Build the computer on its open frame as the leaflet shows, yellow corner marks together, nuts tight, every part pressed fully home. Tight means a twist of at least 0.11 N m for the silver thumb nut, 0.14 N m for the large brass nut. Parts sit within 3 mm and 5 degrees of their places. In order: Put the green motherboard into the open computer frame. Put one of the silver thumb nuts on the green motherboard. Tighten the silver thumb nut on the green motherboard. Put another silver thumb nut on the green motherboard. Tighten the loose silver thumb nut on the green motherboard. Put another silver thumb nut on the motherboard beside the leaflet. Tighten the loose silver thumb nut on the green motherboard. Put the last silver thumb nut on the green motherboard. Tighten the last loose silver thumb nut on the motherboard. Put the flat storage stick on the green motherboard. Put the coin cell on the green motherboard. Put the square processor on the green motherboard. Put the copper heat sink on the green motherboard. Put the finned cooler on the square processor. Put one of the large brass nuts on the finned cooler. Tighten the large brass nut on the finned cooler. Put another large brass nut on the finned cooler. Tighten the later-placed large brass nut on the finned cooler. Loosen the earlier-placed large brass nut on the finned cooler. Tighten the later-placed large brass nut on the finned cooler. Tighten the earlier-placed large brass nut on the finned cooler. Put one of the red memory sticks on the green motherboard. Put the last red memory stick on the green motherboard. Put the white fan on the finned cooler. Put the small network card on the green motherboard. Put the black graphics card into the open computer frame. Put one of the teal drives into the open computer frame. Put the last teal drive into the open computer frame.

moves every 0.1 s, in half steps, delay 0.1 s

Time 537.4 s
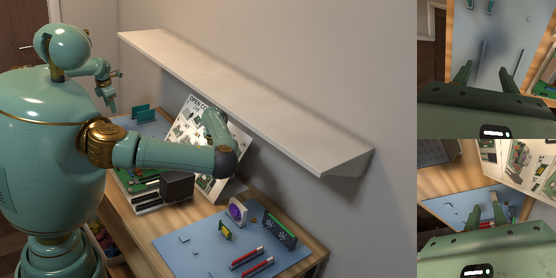C532 R536702514519594472580502560028e527644456 L412707625517598512560499420059e331664605

R577506467502530499500
R573506467502528499500
R572508465502528499500
R572518465502526499500
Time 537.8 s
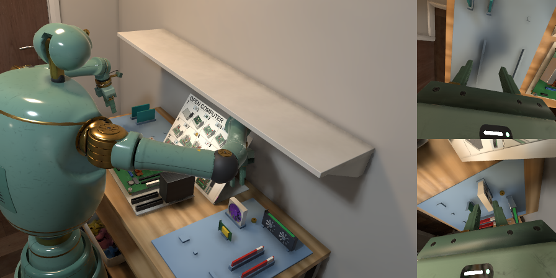C532 R553704506511594469591502540028e527645452 L412707625517598512560499420059e331664605

R570530466502524499500
R568538466499522498500
R563546469499520498500
R538566481501512497500
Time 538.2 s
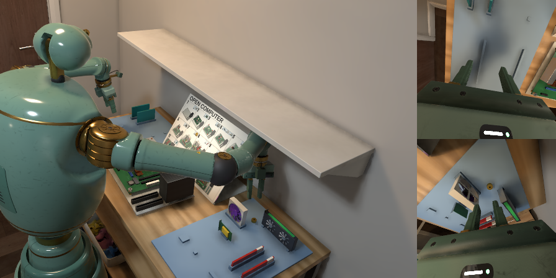C532 R569711498505594468597503523028e526648453 L412707625517598512560499420059e331664605

R513580495501504497500
R501554502
R497518503
hold
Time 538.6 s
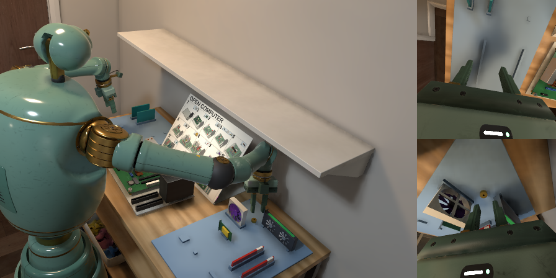C532 R572724496504594468598502519028e525655457 L413707625517598512560499420059e331664605

hold
hold
hold
hold
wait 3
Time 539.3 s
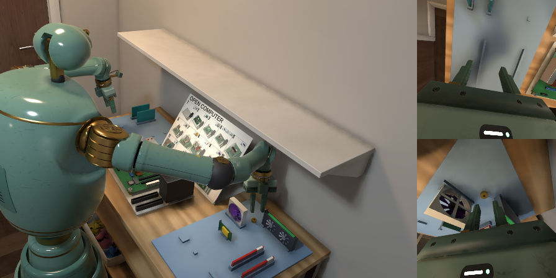C532 R572724497505595468598502519028e525655457 L413707625517598512560499420059e331664605

R498502501
R498504501
R497508499
R497510497
R495512498
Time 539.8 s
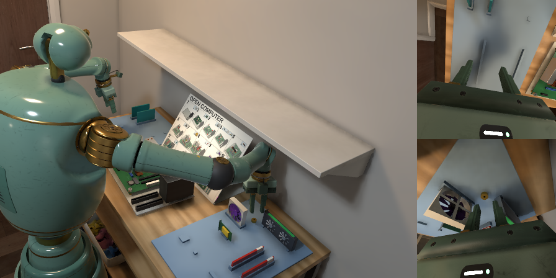C532 R572725497505595468598502519028e525655457 L412707625517598512560499420059e331664605

R496512500
R497514499
R499518498
R500520500
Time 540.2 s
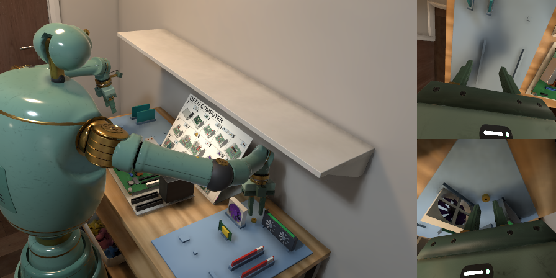C532 R571728497505595468598502519028e525656457 L412707625517598512560499420059e331664605

R500518500
R499516498
R499516498
R500514500
